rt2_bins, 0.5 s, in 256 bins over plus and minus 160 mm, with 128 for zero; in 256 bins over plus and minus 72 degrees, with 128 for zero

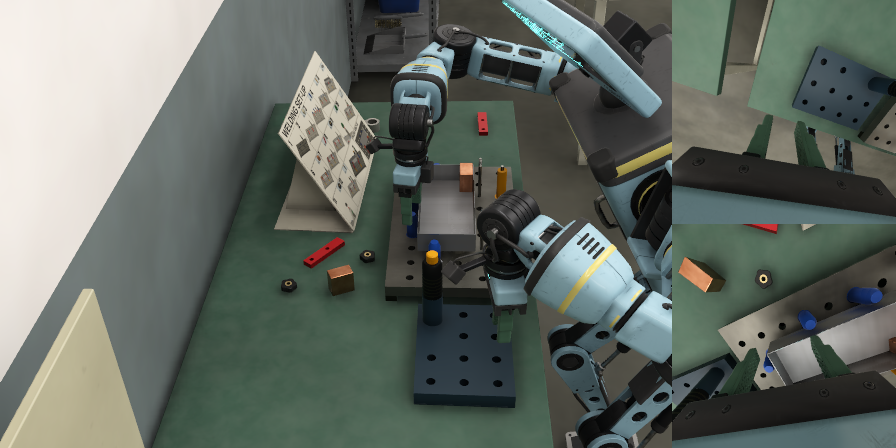R 492 -71 144, 0 0 -100, -32 -95 0, 72. L 391 400 237, 1 0 -100, 0 -100 0, 31. Base. Camera 602 1372 1165, 3 -81 -59, -100 2 -7

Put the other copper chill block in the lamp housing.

0 128 128 128 128 128 128 89 128 128 128 128 128 128 182 149 169 133
